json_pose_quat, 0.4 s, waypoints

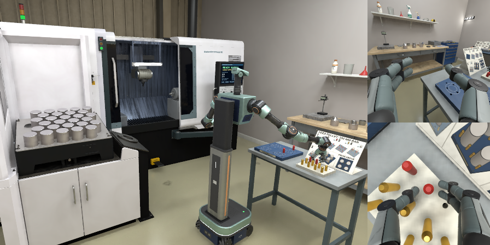R 515 -584 65, 31 30 -90, 69 -72 0, 38, tips 0 -28 146, 12 27 147, -12 27 146. L 558 202 328, 80 -59 0, -59 -80 -1, 66, tips 0 42 145, 12 -41 147, -12 -41 147. Base. Camera -1686 -1492 926, 59 77 -25, 80 -60 2
{"right": {"position": [0.515, -0.584, 0.065], "rotation": [0.085, -0.904, -0.363, -0.208], "gripper": 0.038, "thumb": [0.000, -0.028, 0.146], "index": [0.012, 0.027, 0.147], "middle": [-0.012, 0.027, 0.146]}, "left": {"position": [0.558, 0.202, 0.328], "rotation": [0.217, 0.669, -0.226, 0.674], "gripper": 0.066, "thumb": [0.000, 0.042, 0.145], "index": [0.012, -0.041, 0.147], "middle": [-0.012, -0.041, 0.147]}, "base": [0.000, 0.000, 0.000]}

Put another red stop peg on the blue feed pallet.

{"right": {"rotation": [0.084, -0.905, -0.363, -0.207], "gripper": 0.026, "thumb": [0.000, -0.021, 0.146], "index": [0.012, 0.022, 0.147], "middle": [-0.012, 0.023, 0.146]}, "left": {"gripper": 0.067, "thumb": [0.000, 0.043, 0.145], "index": [0.012, -0.041, 0.146], "middle": [-0.012, -0.041, 0.146]}, "base": [0.000, -0.001, 0.000]}
